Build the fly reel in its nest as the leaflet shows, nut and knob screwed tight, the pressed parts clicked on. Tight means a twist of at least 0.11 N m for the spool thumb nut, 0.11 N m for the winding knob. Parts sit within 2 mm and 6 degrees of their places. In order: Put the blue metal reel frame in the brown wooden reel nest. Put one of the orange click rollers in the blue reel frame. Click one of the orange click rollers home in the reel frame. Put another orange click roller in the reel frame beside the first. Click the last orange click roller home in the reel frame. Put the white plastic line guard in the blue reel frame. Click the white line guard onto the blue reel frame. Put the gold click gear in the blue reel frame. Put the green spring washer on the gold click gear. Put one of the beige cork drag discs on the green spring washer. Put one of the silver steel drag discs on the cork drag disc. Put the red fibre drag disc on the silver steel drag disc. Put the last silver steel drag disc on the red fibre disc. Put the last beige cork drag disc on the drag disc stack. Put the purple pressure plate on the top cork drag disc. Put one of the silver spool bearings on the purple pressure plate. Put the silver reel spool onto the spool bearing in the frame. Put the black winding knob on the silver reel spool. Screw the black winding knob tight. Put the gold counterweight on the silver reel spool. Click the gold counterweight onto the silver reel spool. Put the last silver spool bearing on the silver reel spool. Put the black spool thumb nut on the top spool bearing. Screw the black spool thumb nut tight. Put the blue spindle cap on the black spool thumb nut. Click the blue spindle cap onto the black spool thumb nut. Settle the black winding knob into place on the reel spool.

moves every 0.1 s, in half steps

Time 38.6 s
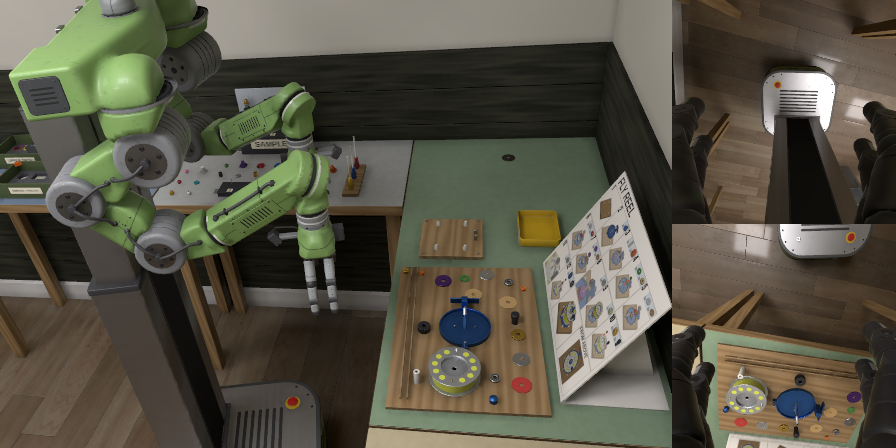C536 R466705492500600500496500600126t518426647i518574647m482574647r482426647e394670491 L456705566500600500504500400126t518574647i518426647m482426647r482574647e390669594

hold
R500494500 L498494500
R500480500e500480500 L498480500e500480500
R498462500e500464500 L500464500e500464500
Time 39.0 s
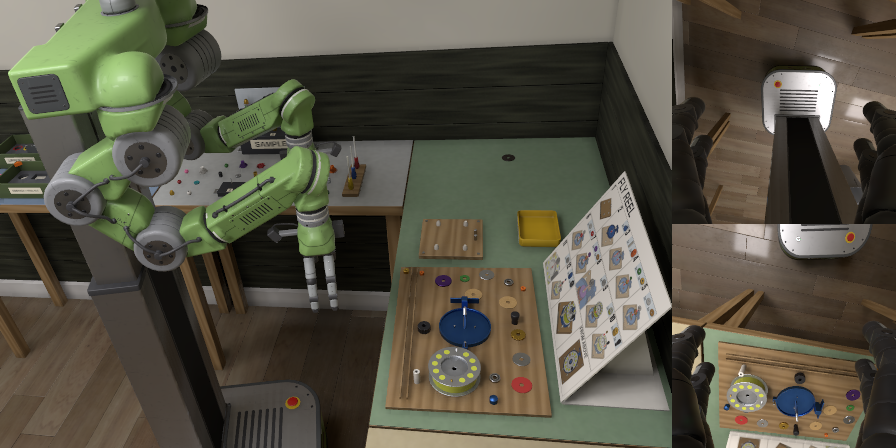C536 R466704492500600500496500600126t518426647i518574647m482574647r482426647e395669491 L456704566500600500504500400126t518574647i518426647m482426647r482574647e390668594

R498454500e500456500 L500454500e502456500
R498460500e500460500 L498458500e500460500
R498472500e500470500 L498470500e500470500
hold
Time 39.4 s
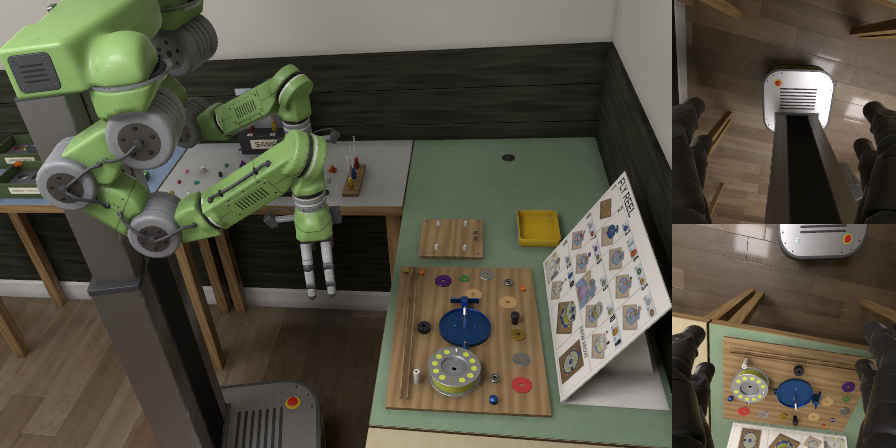C536 R466695492500600500496500600126t518426647i518574647m482574647r482426647e394660491 L456695566500600500504500400126t518574647i518426647m482426647r482574647e390659594

Re500496500 Le500496500
hold
R500498500
hold
R504500500 L506500502
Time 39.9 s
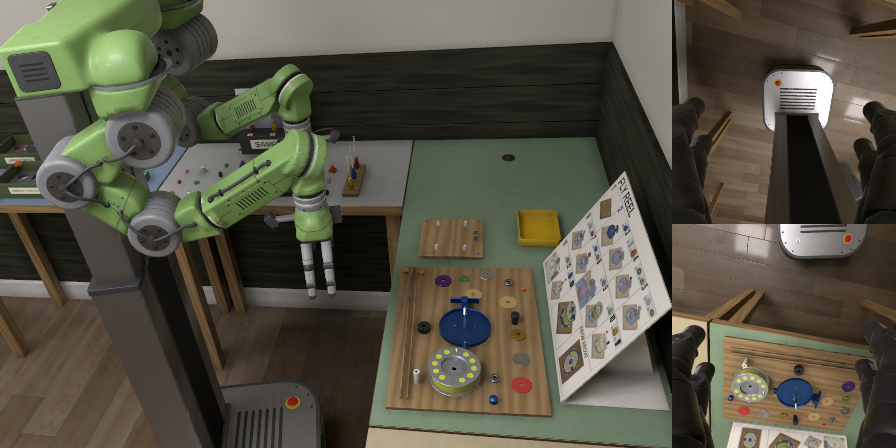C536 R466695492500600500496500600126t518426647i518574647m482574647r482426647e394660491 L456695566500600500504500400126t518574647i518426647m482426647r482574647e390659594

R518504503 L525500506500496500500
R536508503500500502500 L547502513500492500500
R560514504500500504500 L576506519500490500500
R579520506500500506500 L596508527500488500500
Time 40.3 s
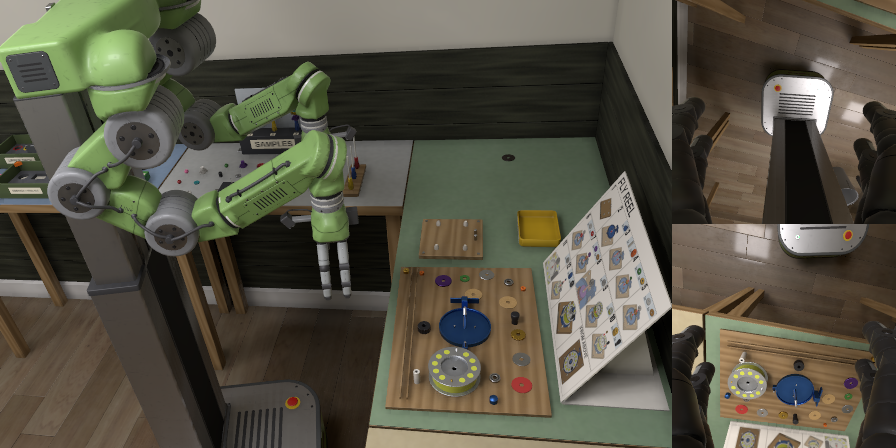C536 R475697493497600500496500600126t518426647i518574647m482574647r482426647e403661491 L468696569499600500510500400126t518574647i518426647m482426647r482574647e397660591

R591524509500500506500 L603508543500484498500
R593524511499500508500 L597506559500482498500
R586520518499500512500 L585506572500482498500
R568516525499500518500 L572504585500482496500
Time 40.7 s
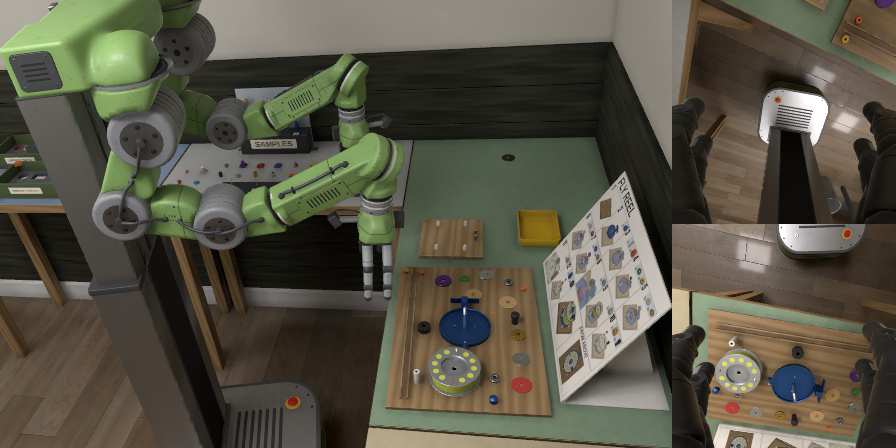C536 R494703496488599500496500600126t518426647i518574647m482574647r482426647e424660492 L488698582498600499522500402126t518574647i518426647m482426647r482574647e414660588

R538508529500500522500 L551504599502480496500
R510500529500500522500 L530502608502480498500
R496496524499500518500 L506500614502478498500e518506527
R495496516499500512500 L488498615502478498500e506508528
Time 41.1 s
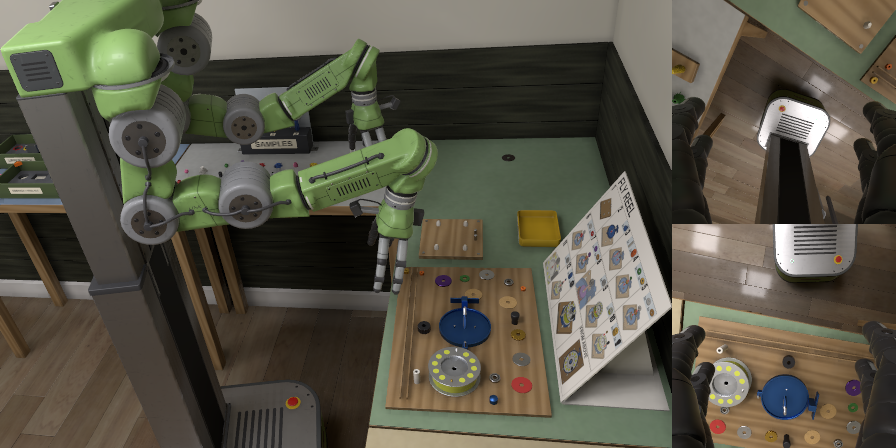C536 R497703501473596499496500600126t518426647i518574647m482574647r482426647e436651494 L494698602499600499535500406126t518574647i518426647m482426647r482574647e421660593

R497498508500500506500 L474498614502478498500
L468500611502480500500
L462500609502480500500
R498498498 L456498606502478500500
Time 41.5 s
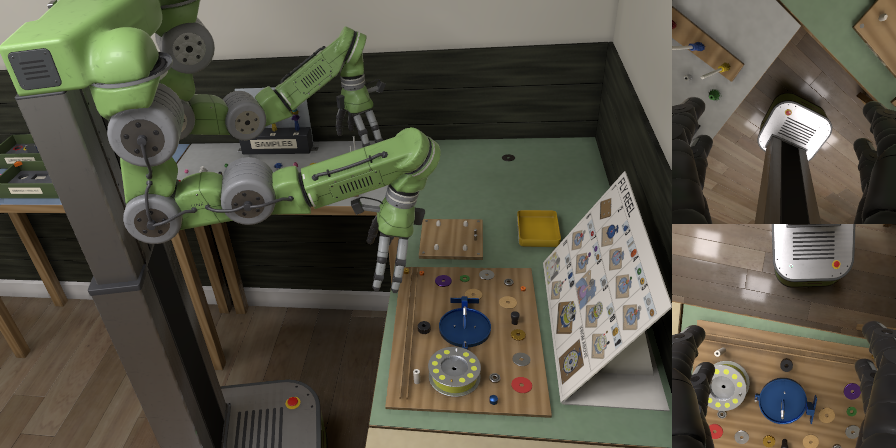C536 R496703502471596499496500600126t518426647i518574647m482574647r482426647e438649495 L488698625500600499548499412126t518574647i518426647m482426647r482574647e420660598

L447498604502478500500
L441500601502480500500
L435500597502480500500
L428498591502478502500
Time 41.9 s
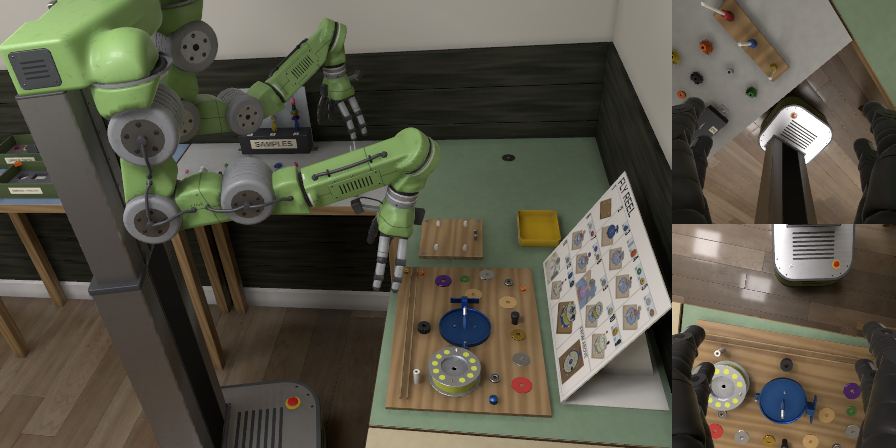C536 R496703502471596499496500600126t518426647i518574647m482574647r482426647e438649495 L475698649501600499563499422126t518574647i518426647m482426647r482574647e417660603

L424498584502480502500
L427498572502482500500
L440500555502486500500
L458500535502490502500
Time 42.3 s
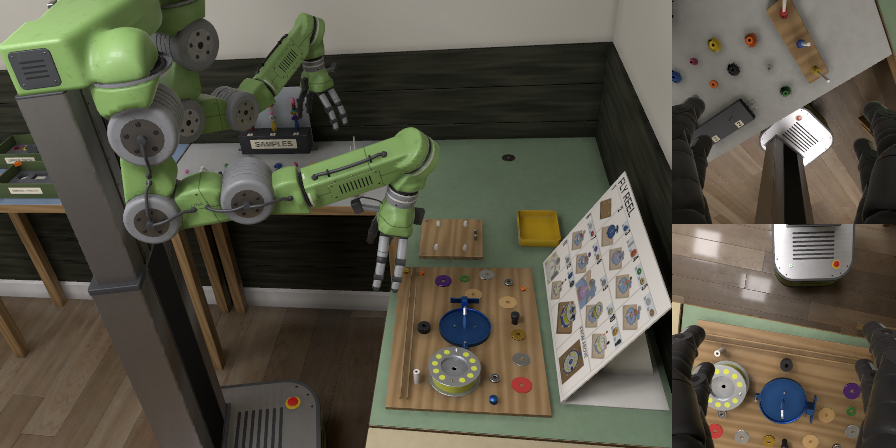C536 R496703502471596499496500600126t518426647i518574647m482574647r482426647e438649495 L461698663501600500572499430126t518574647i518426647m482426647r482574647e414659607

L479500516
L492498505
hold
L498498498500498500500
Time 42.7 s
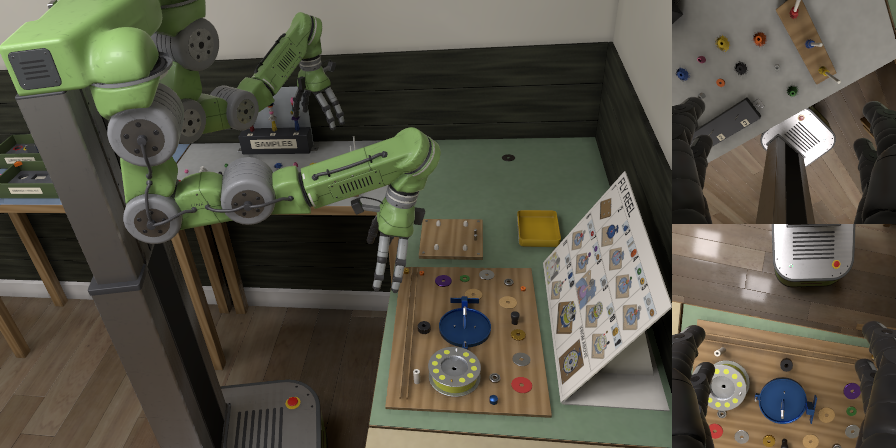C536 R496703502471596499496500600126t518426647i518574647m482574647r482426647e438649495 L460698665500600500572500431126t518574647i518426647m482426647r482574647e413659607

hold
hold
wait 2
L498498496
R496498496 L498496496
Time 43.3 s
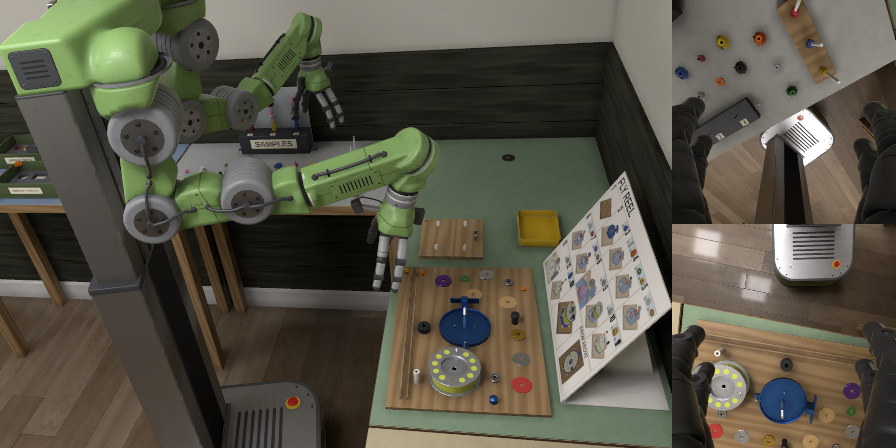C536 R496703502471596499496500600126t518426647i518574647m482574647r482426647e438649495 L460698665500600500573500432126t518574647i518426647m482426647r482574647e413659607

hold
hold
hold
B501501499
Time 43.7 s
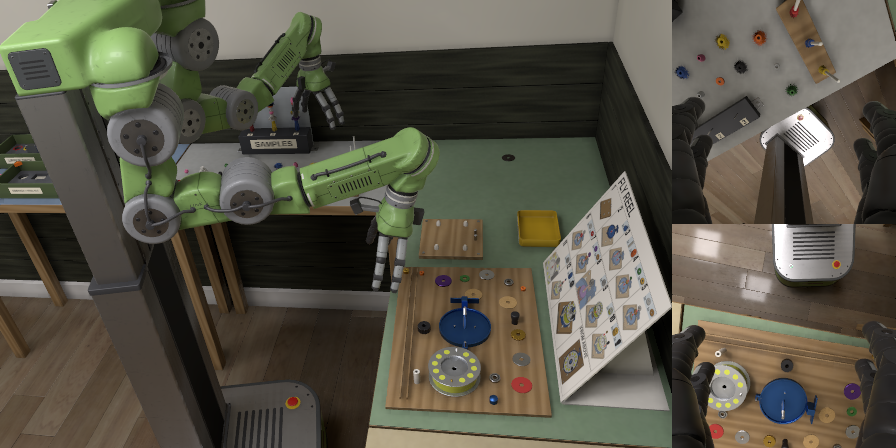C536 R496703502471596499496500600126t518426647i518574647m482574647r482426647e438649495 L460698664500600500573500432126t518574647i518426647m482426647r482574647e413659607

B508506493
B519513484
B531521475
B541527467
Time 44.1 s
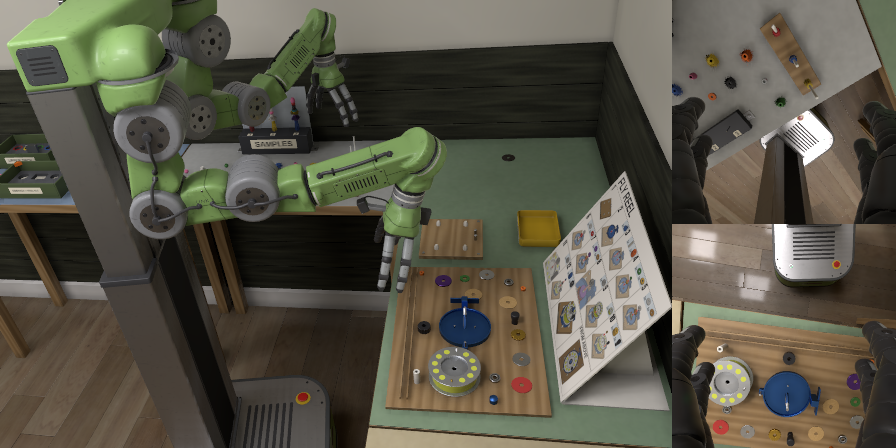C536 R501702501471596501501499600126t518426647i518574647m482574647r482426647e443649497 L473697666501600500569500428126t518574647i518426647m482426647r482574647e423659611

B549532461
B553534458
B553535458
B549532460
